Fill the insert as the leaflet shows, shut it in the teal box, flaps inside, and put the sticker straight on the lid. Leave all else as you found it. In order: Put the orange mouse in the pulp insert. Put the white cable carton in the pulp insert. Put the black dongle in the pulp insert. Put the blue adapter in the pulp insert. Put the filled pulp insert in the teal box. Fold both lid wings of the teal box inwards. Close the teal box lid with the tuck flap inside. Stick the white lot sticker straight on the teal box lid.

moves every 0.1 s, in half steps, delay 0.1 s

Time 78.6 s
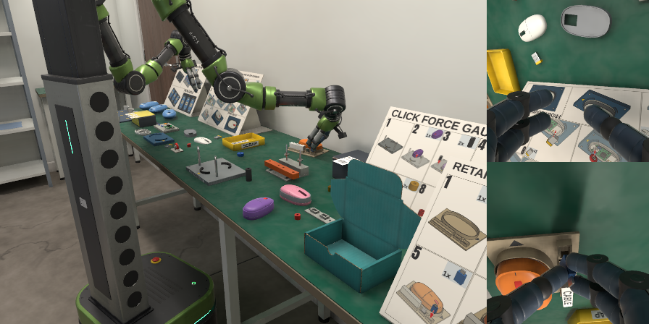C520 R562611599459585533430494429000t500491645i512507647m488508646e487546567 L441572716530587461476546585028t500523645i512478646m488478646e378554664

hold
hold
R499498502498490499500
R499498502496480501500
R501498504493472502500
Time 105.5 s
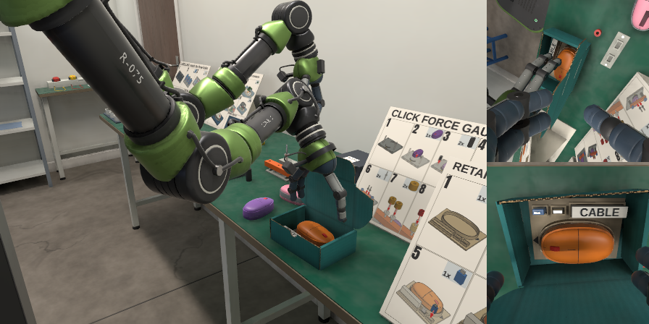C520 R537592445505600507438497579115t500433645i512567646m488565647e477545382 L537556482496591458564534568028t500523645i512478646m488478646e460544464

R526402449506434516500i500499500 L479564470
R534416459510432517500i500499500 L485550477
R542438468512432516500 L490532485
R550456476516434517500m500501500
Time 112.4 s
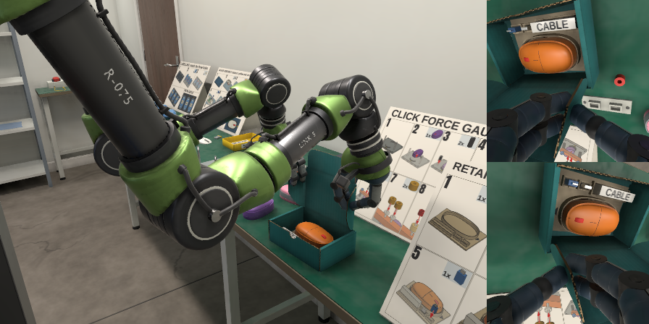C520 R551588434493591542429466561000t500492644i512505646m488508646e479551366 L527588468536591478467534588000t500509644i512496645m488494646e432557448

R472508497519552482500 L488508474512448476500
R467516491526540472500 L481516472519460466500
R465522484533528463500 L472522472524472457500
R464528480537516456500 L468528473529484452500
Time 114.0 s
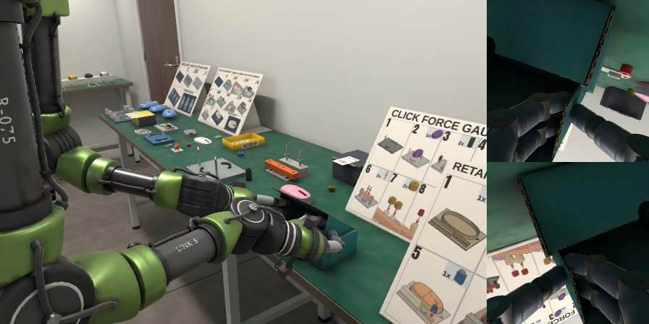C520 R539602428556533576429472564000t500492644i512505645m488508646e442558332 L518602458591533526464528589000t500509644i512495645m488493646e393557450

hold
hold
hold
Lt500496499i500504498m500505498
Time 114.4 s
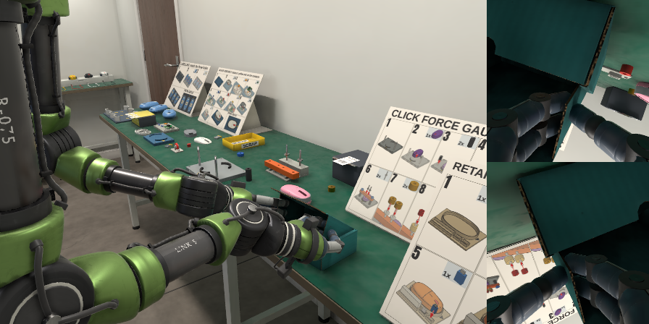C520 R539602428556532576429472564000t500492644i512505645m488508646e442558332 L518602458591533526465528589000t500509644i512495645m488493646e393557451

Lt500501500i500501500m500501500
Lt500502500i500498500m500498500
Lt500503500i500497500m500497500
Lt500503500i500496500m500496500
Lt500508501i500489501m500491500
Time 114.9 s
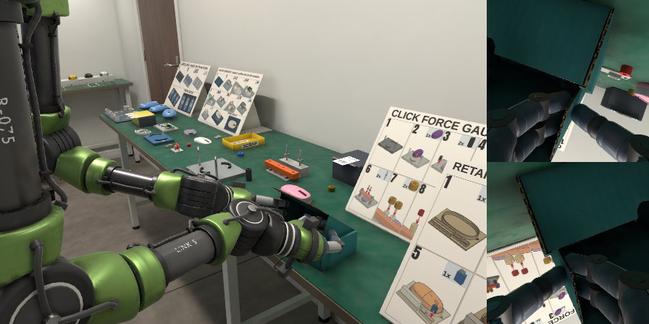C520 R539602428556532576429472564000t500492644i512506646m488507646e442558332 L518602458591533526465528589002t500512644i512494645m488491646e393557450

Lt500511501i500489501m500491500
Lt500507501i500491501m500493500
Li500495500m500496500
Li500497500
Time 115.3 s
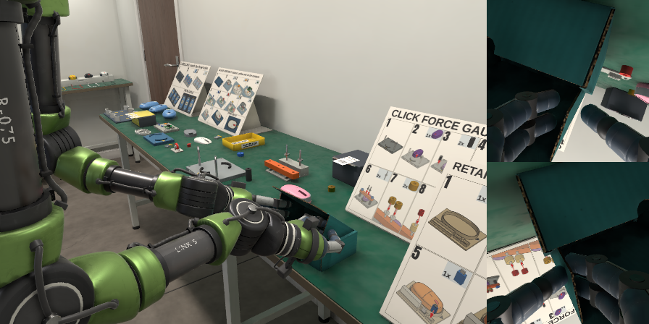C520 R539602428556532576429472564000t500492644i512506646m488507646e442558332 L518602458591533525465528589021t500521645i512483646m488482646e393557450

hold
hold
L490496497
L477492494
L457484491498500501500
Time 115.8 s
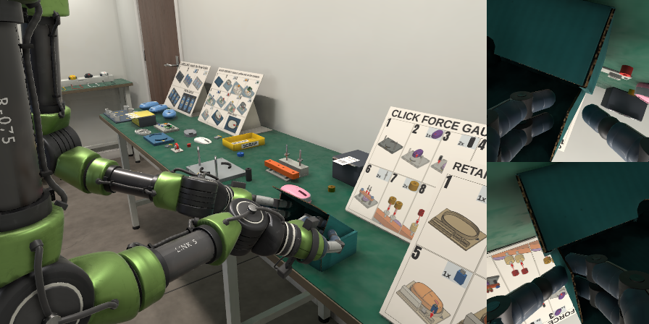C520 R539602428556532576429472564000t500492644i512506646m488507646e442558332 L518602458591533525465528589024t500521646i512480646m488480646e393557451

L437476487491500504500
L433474497479500509500
L444476514461500513500
L459480528450502518500
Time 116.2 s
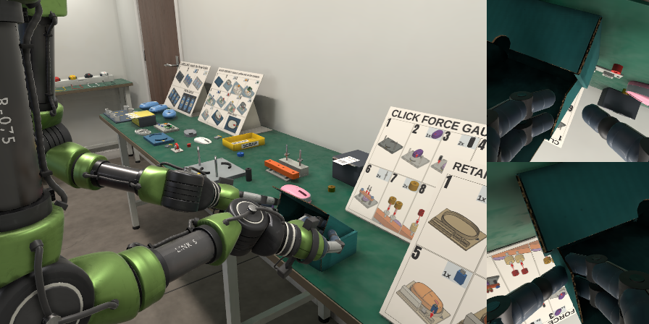C520 R539602428556532576429472564000t500492644i512506646m488507646e442558332 L509599457590536524464531588024t500521646i512480646m488480646e385555454

L468482535443502520500
L478480536440504521500
Rt500509497 L488474538440504521500
L511464538446510523500
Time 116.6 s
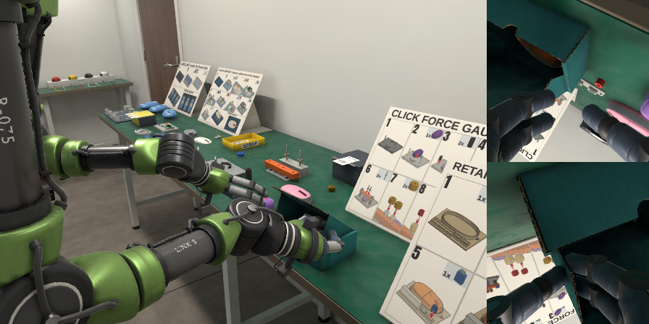C520 R538602428556532576429472564000t500492644i512506646m488507646e442558332 L503597462585552510459552576024t500521646i512480646m488480646e377552446

L544452539458518526500
L573444528466526528500
L593444515473530530500
L598458489478530529500
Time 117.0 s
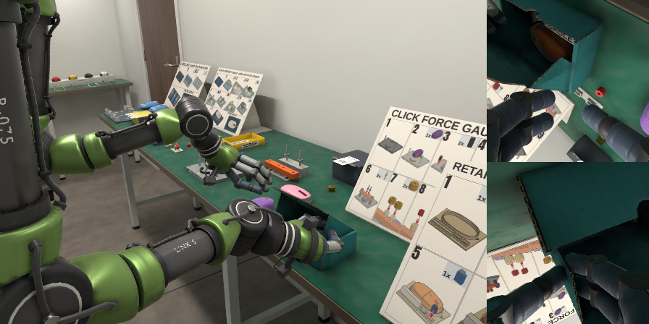C520 R538602428556532576429472564000t500492645i512506646m488508646e442558332 L506592467578562492456563564024t500521646i512480646m488480646e392556438

L596478459481526526500
L580498439484522521500
L561512433489518518500
L536520443493512512500
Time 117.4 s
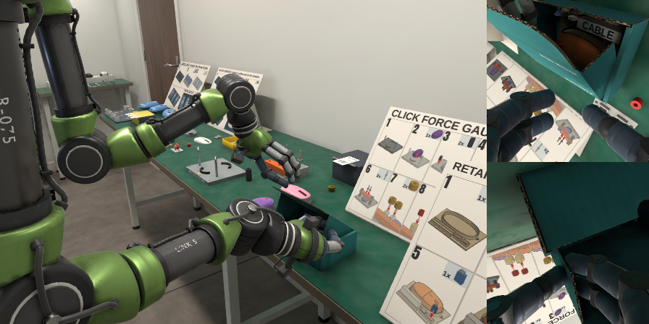C520 R539602428556533576429472564000t500492645i512506646m488508646e442558331 L524587462563572470456565562024t500521646i512480646m488480646e417559446

L512524462
L497522479
L492514490
hold
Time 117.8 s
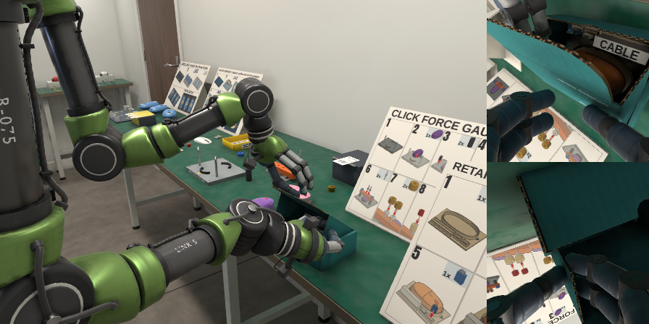C520 R539602428556533576429472564000t500492645i512506646m488508646e442558331 L528590455557574465456564563024t500521646i512480646m488480646e422559447

hold
hold
Rt500507497i500493497m500492496 L496502499t500496500i500504500m500504500
Rt500502499i500498499m500497499 Lt500495500i500505500
R499498498t500499500i500501500m500501500 L493506502m500504500
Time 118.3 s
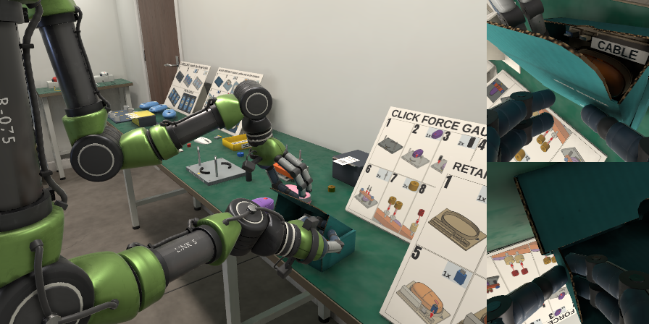C520 R538602428556533576429472564000t500492645i512506646m488508646e442558331 L527591454557574464456564563023t500520645i512480646m488481646e421559446

R497496495t500498500i500502500m500502500 L492508506t500495500i500505500m500505500
R489492487t500497500i500503500m500503500 L492508508t500496500i500505500
R478486473t500496500i500504500m500504500 L492506508t500497500i500505500m500505500
R469478454495496503500t500489500i500511501m500510500 Li500501500m500501500
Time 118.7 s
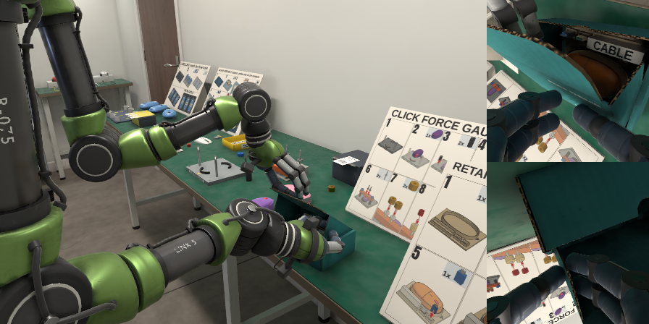C520 R538602427556532576429472564002t500489645i512508646m488510647e442558331 L526592455557574464456564563008t500512645i512487647m488487646e420559446

R466470439488490505500t500489500i500511501 Lt500495498i500504498m500504498
R481464439476480512500t500493500 Lt500491496i500507497m500508497
R497460448466472518500t500498500 L497502497t500490496i500509497m500509497
R509458457459464522500 L493510494t500493497
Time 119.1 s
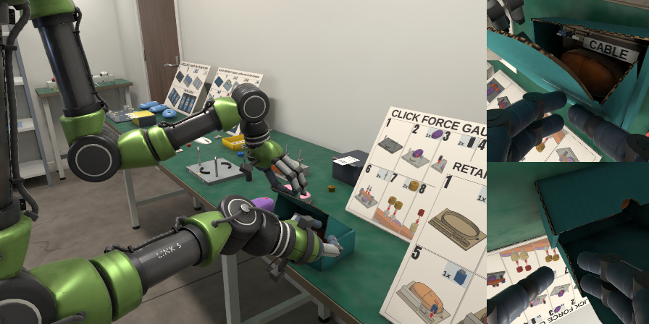C520 R534598420553537577427473563021t500479645i512517647m488518647e435557324 L526593456557574464456564563001t500508644i512490646m488490645e420559446

R514458464456460526500 L488520491t500508504i500497502m500496502
R513460466454458525500 L482528489i500495502
R513460466454458525500 L480534489i500495502m500496502
R513460466454456525500 L482534489
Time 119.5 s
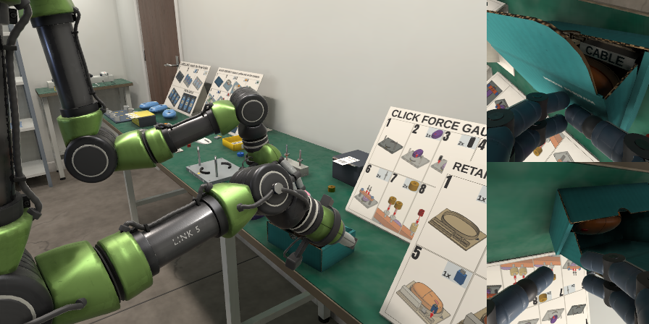C520 R535592412529562573419476553024t500479645i512520647m488520647e436558330 L524595455557574464456564563000t500508644i512492646m488492646e418559446

R512462470455456523500 L486532492i500499500
R512468478454454519500 L491520494t500503501i500501500
R511476490455452513500 Lt500503501i500501500
R508486508459448506500 L496504499t500503501
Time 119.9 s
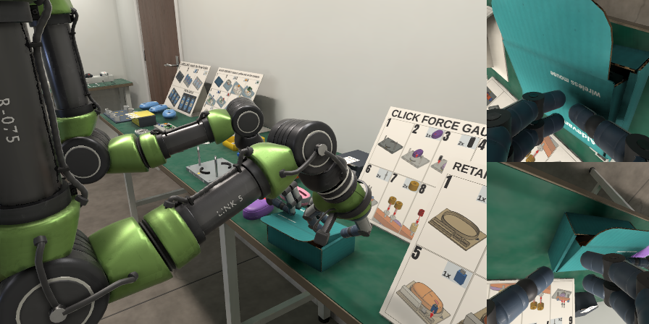C520 R537587407506579560411477540024t500479645i512520647m488520647e448559339 L522600453557574464456564563003t500510645i512489647m488490647e415559445

R504494524465444499500 Lt500503501
R502502538469442494500
R501506544472442490500 Lt500503501
R502508548472442488500 Lt500503501
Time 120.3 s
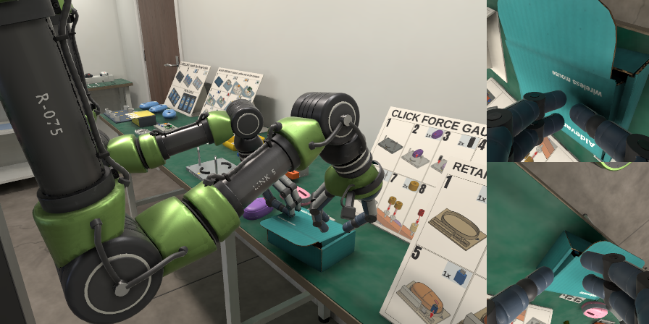C520 R538585408489591540404480517024t500479645i512520647m488520647e459558347 L522601453557574464456564563003t500510645i512490647m488490647e414559445

R499510549474442487500 Lt500503501
R499510549474440487500
R499510549474442487500
R500508548474442487500
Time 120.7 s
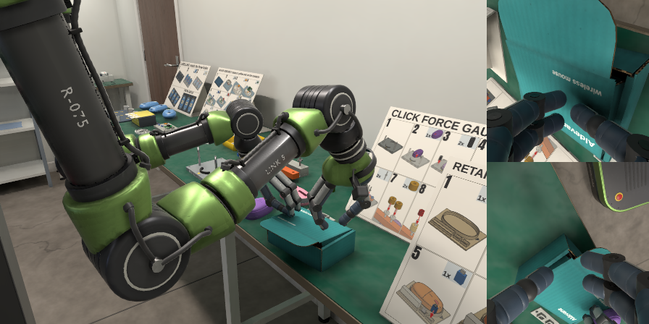C520 R538587416484597520402487487024t500479645i512520647m488520647e465557353 L522601453557574464456564563004t500511645i512490647m488490647e414559445

R498510545476446488500
R498508537482454491500
R499504529488466493500
R500502516493480496500
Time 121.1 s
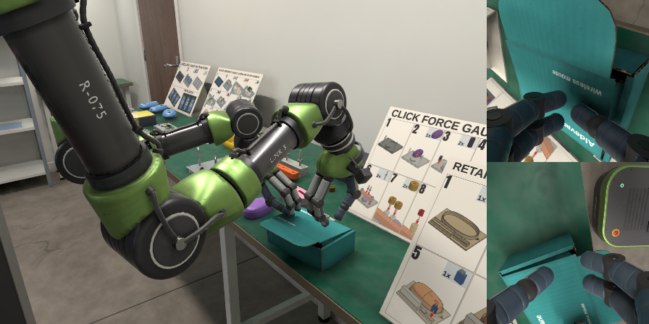C520 R539589424488599499411489455024t500479645i512520647m488520647e469555359 L522601453557574464456564563004t500511645i512490647m488490647e414559445

R498500508497490497500
hold
hold
hold
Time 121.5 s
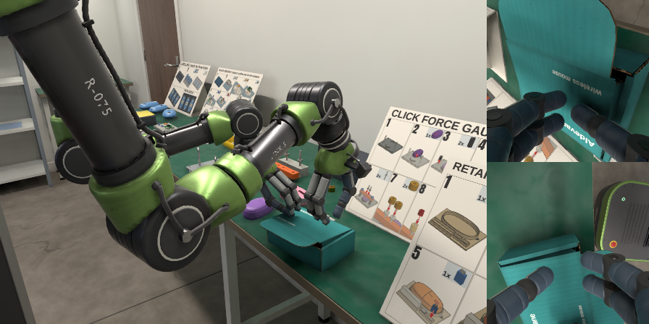C520 R539590426490599495415489448024t500479645i512520647m488520647e470555361 L522601453557574464456564563004t500511645i512490647m488490647e414559445

Rt500496501i500505501m500504501
Rt500475504i500525504m500525504
Rt500449499i500555498m500554498
Rt500432485i500563489m500563489
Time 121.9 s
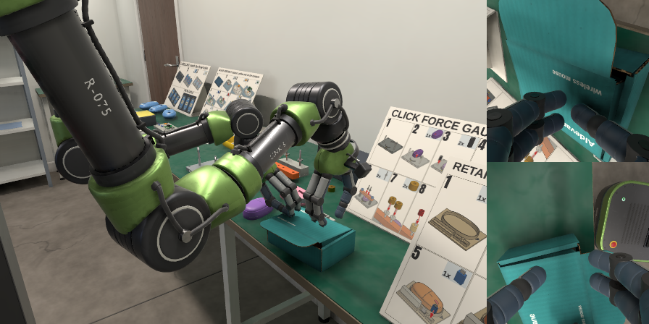C520 R539590426490599495416489448038t500472647i512527649m488527649e470555361 L522601453557574464456564563004t500511645i512490647m488490647e414559445

Rt500445480i500552483m500552483
Rt500466481i500535481m500536481
Rm500519487
Lt500502501
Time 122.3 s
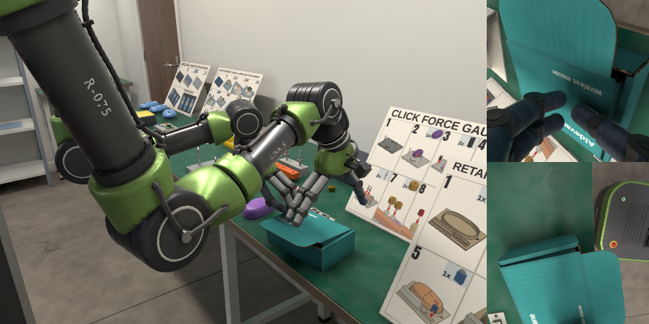C520 R539590426490599495416489448126t500400630i512597633m488597633e470555361 L522601453557574464456564563004t500511645i512490647m488490647e414559445

Ri500503497
R495504505500498500500
R487514517500494500500
R475528533500488500500
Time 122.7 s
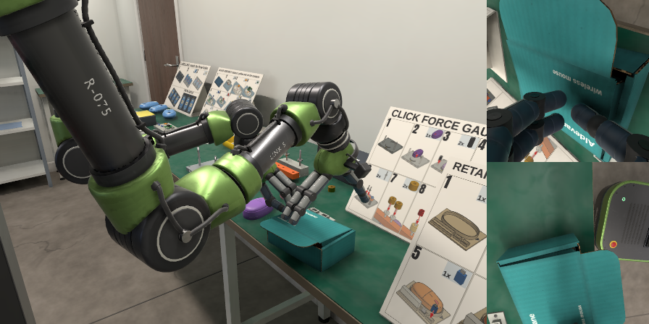C520 R539590426490599495416489447126t500397627i512602629m488602629e470555361 L522601453557574464456564563004t500512646i512490647m488490647e414559445

R464544550500482500500
R458558555500480500500
R462566548500484500500 Lt500501501
R470564534500490500500
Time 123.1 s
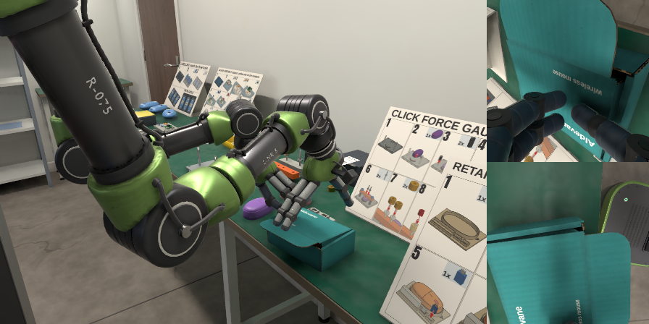C520 R534596433490599493420488441126t500397627i512602629m488602629e469554363 L522601453557574464456564563004t500512646i512490647m488490647e414559445

R480556520 Lt500501500
R489540510
R495524503
hold
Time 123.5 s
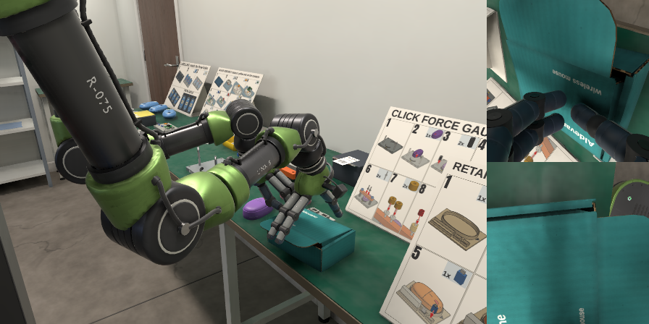C520 R531606438491599493423488437126t500397627i512602629m488602629e468554364 L522601453557574464456564563004t500511646i512490647m488490647e414559445

hold
hold
hold
Rt500509506i500491506m500490506 L494498492500492500500
Rt500513509i500487509m500487509 L491498487500484500500
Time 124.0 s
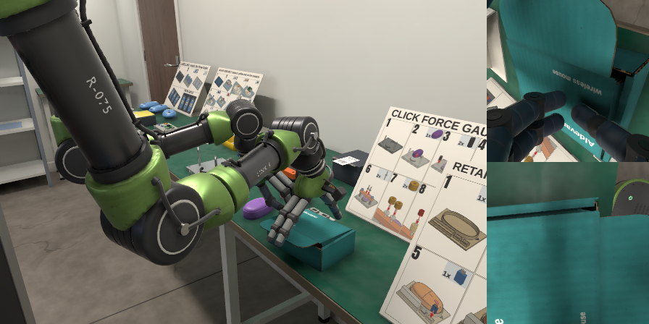C520 R530607438491599493423488437126t500398627i512602629m488602629e468554364 L522601453557574464456564563004t500512646i512490647m488490647e414559445

R500496500t500512508i500487508m500487508 L491496487
R503494503t500511507i500490506m500489507 L496494491
R507490506499500502500t500504503i500491506m500490507 L501486498
R510488509t500499499i500487508m500488508 L505476503t500499500
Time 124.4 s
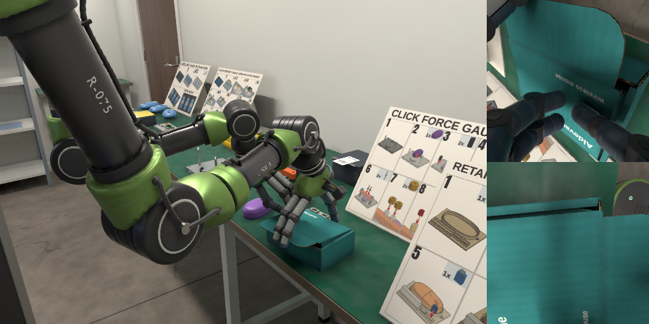C520 R531607438491599493423488437126t500410636i512588638m488588638e468554364 L521601452559574468452564560005t500512646i512490647m488490647e412559445

R511486511497500503500t500500499i500499500m500499500 L509470506
R513486512497500503500t500509505i500498500m500497500 L512466509
R513490512497500505500t500520510i500495501m500494501 L512468509
R515492512497500505500t500524510i500487505m500486505 L512472509
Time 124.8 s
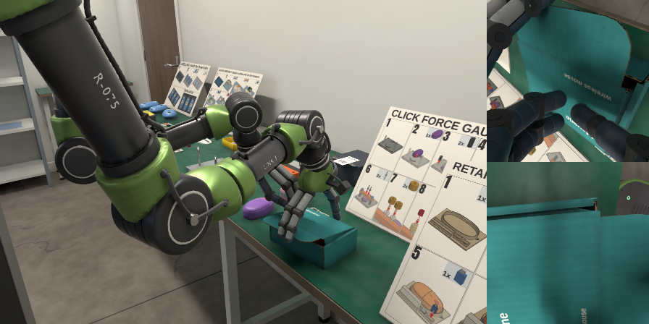C520 R533605440489599492423486437126t500412637i512584641m488583641e471553367 L522597453559574468451564559004t500511646i512490647m488490647e414559445

R514496510t500519508i500484507m500483507 L509480506
R512500509497500503500i500482508m500482508 L507488506
R511504507t500513505i500486506m500485506 L503494503
R507508504495500505500t500523509i500479508m500479508
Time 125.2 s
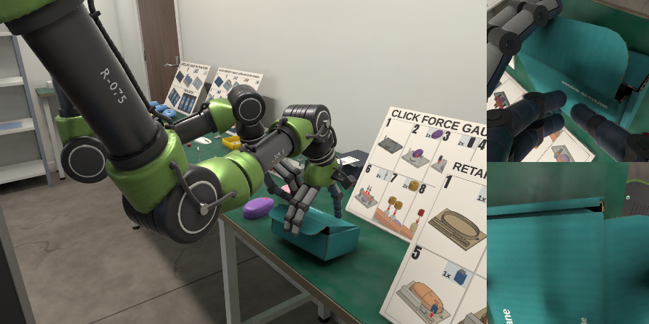C520 R535603442488599491424485437126t500420641i512580642m488579642e474551370 L524593454559574468451564559004t500511646i512490647m488490647e417559446

R504508501t500531508i500475506m500475506
R502508501t500530508i500476505m500476505
R499510498t500520504i500485502m500485502 Lt500501500
Rt500512500i500492500m500492500 L499500498
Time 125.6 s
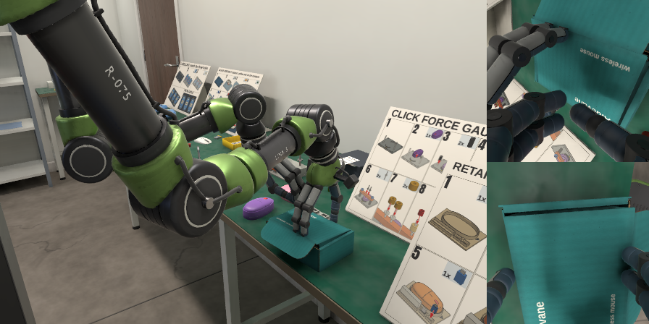C520 R537604443487599490424483438096t500443649i512556650m488556650e475550372 L524593455559574468451564559003t500510646i512490647m488490647e417559446

Rt500508499i500494499m500494499
Rt500509498i500493499m500493499
Rt500511497i500491498m500491498
Rt500505497i500495498m500495498
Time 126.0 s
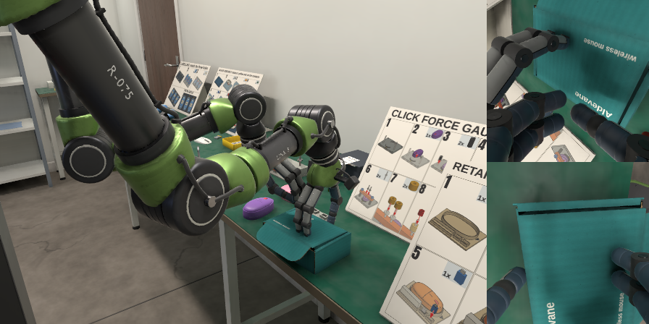C520 R537604443485598489424482438074t500455649i512546649m488546649e476550372 L524593455559574468451564559004t500511645i512490647m488490647e417559446

Rt500504498i500495498m500495498
Rt500506498i500492498m500492498
Rt500504499i500494499m500494499 L495502497
L492508492
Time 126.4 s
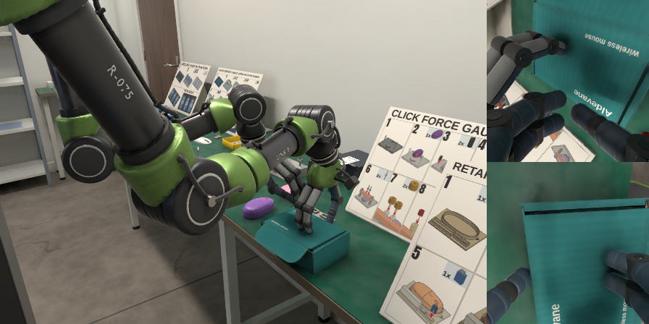C520 R537604443485598489424481438061t500460646i512539647m488538646e476550372 L524593455559574468451564559004t500511645i512490647m488490647e417559446

Rt500490501i500519501m500519501 L489514489
Rt500480501i500521501m500521501 L487520488
Rt500495500i500501499m500501499 L487520488
Rt500497499i500499499m500499499 L488520491
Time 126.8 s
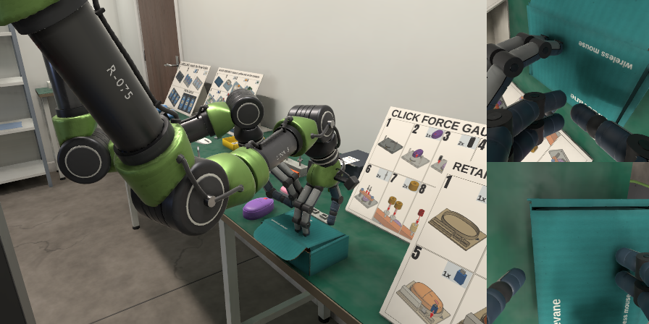C520 R537605443485598489424481438087t500449647i512553648m488553648e476550372 L523596453559574468451564559004t500511645i512490647m488490647e415559445

Rt500493499i500506499m500506499 L491516494
Rt500488500i500513500m500514500
Rt500490500m500511500
Rm500505500 L499500498
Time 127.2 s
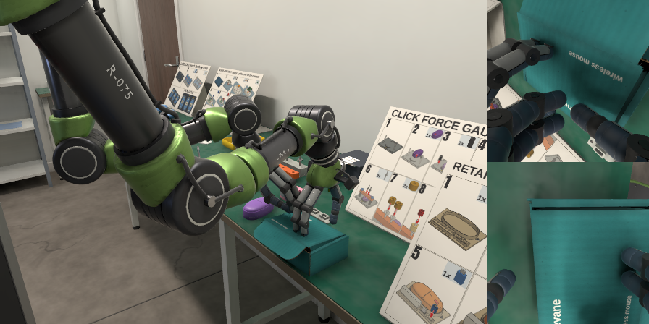C520 R537605443485598489424481438094t500444646i512555647m488555647e476550372 L522598452559574468451564559004t500511645i512490647m488490647e413559445

hold
hold
L488500493500506500500
L477504486500514500500
R498486499 L473512485500516500500
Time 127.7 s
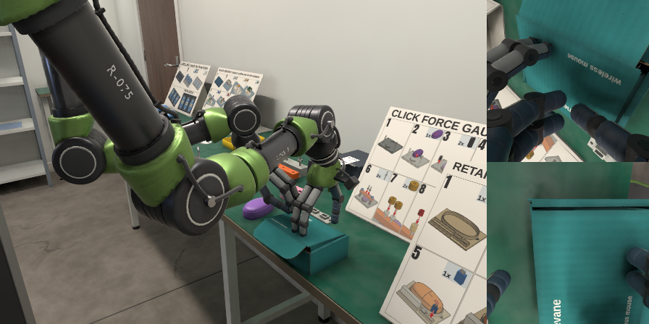C520 R537605443485598489424481438104t500439646i512560647m488560647e476550372 L521598452559574468452564560004t500511645i512490647m488490647e413559445

R498476499 L477516486500512500500
R500468500 L486514492500508500500
R501470498
R499478498
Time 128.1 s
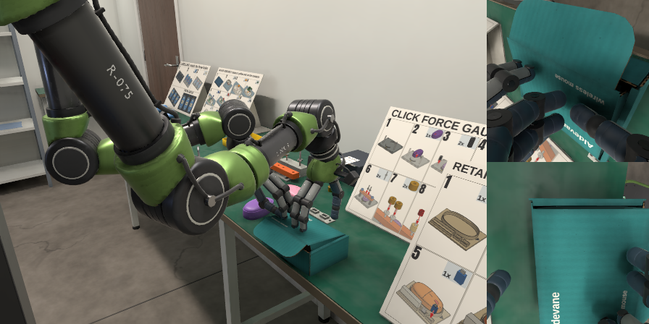C520 R537601443486598489424482438104t500439646i512560647m488560647e476550372 L518601450556574463456564563003t500511645i512490647m488490647e410559444

hold
hold
hold
hold
R490500491502502499500t500490500i500510500m500509500 Lt500502501
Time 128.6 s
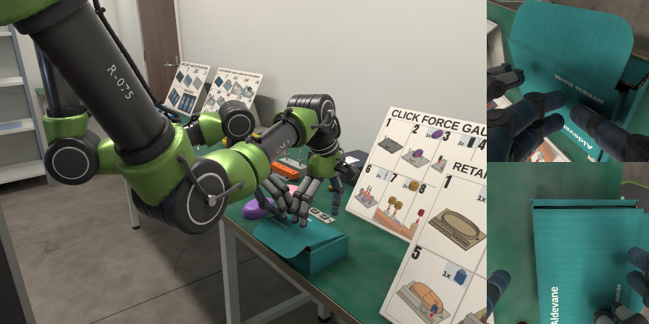C520 R537599443485598489424482438104t500439646i512560647m488560647e476550372 L517601450556574463457564563003t500510645i512490647m488490647e409559444

R481502485503504497500t500484498i500516498m500516498
R473506478503506497500t500476492i500524492m500524492
R469506477503506497500t500474486i500526486m500526486
R469508477503508497500t500475484i500526485m500525485
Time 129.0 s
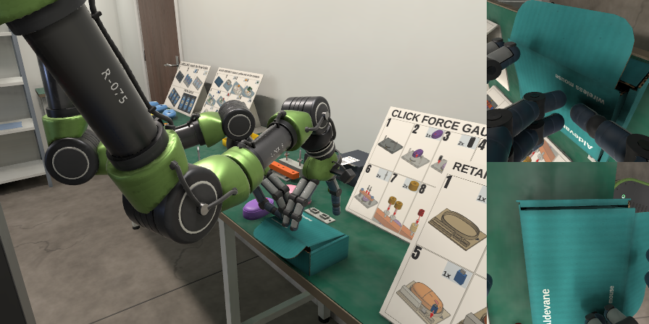C520 R534600441487599490422484439126t500419642i512579643m488580643e474551370 L517601450556574463457564563004t500511645i512490647m488490647e409559444

R467508477503508495500i500518489m500517489 L499500498
R467508477503508495500
R469508477503506495500
R474516481503506497500
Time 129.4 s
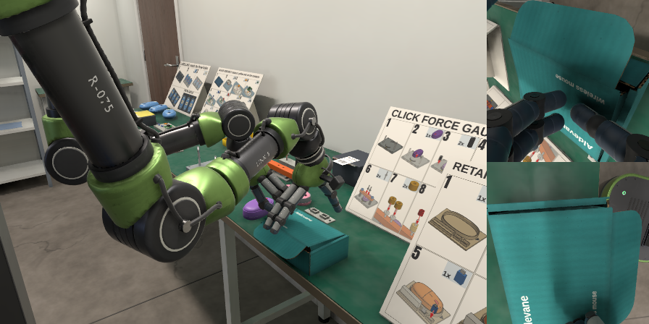C520 R529601438489599493419487442126t500399628i512601630m488600630e468554365 L517601450556574463457564563004t500511646i512490647m488490647e409559444

R479524484
R486528490
R491530494
L500496500
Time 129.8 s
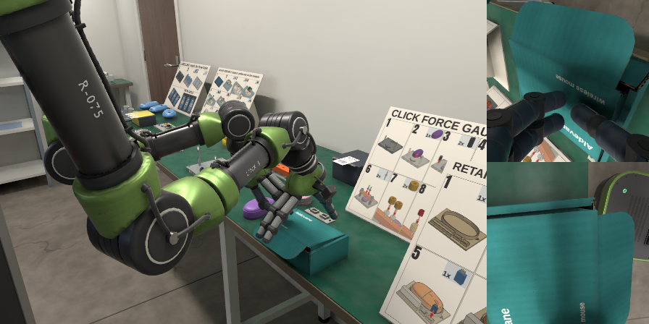C520 R526604435490599494418488444126t500398628i512601630m488601630e465556361 L517601450556574463457564563004t500511646i512490647m488490647e409559444

L500492500
R499504498 L504484501
L505478503t500499500
L507472504t500499500
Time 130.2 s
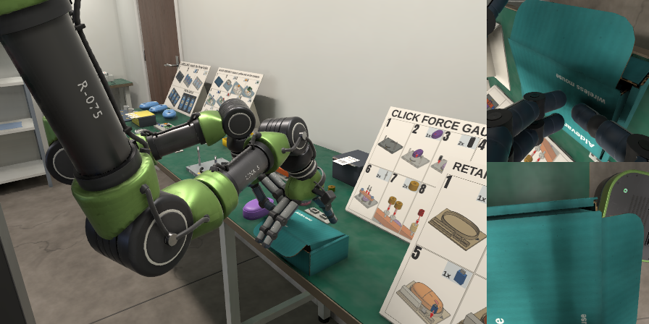C520 R525607435490599494418488444126t500398628i512601630m488601630e464556360 L518600450556574463457564563005t500512646i512490647m488490647e410559444

L509472506
R498498499 L511474507
L511476507
L511478507
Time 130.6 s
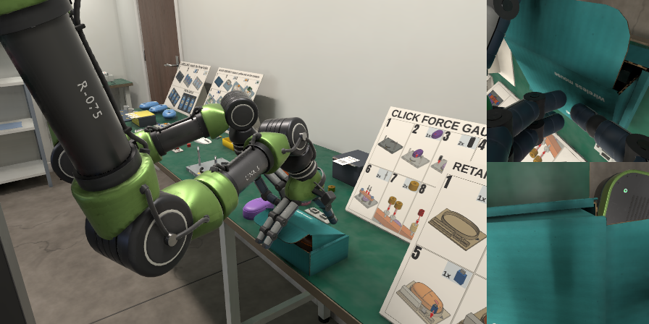C520 R525607435490599494418488444126t500398628i512601630m488601630e464556360 L519596451556574463457564563004t500511646i512490647m488490647e412559445

L511482505
L505488503
hold
L500496500
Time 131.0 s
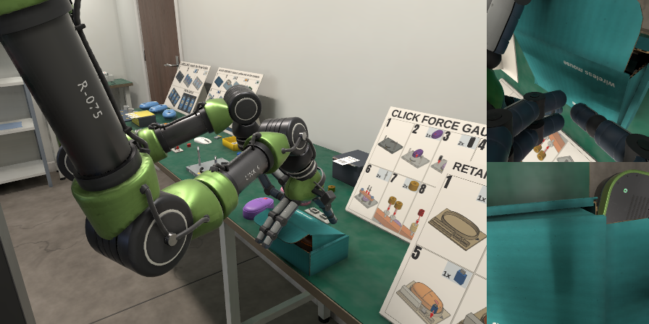C520 R525607435490599494418488444126t500398628i512601630m488601630e464556360 L521593452556574463457564563004t500511646i512490647m488490647e415559445

hold
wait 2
R505498503501500496500t500509506i500491505m500491506
R511496507503500497500t500512509i500488507m500487508
R511496507503500497500t500512508m500488508
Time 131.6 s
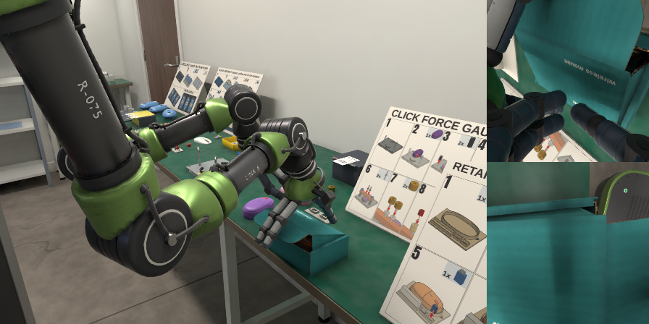C520 R526607435490599494418489444126t500400629i512599631m488599631e464556360 L521593452556574463457564563004t500511646i512490647m488490647e415559445

R505496503t500499499i500503498m500502498
Rt500508504i500493504m500494503
Rt500515508i500487507m500488506
R502498501t500524511i500480509m500481509 L502498501
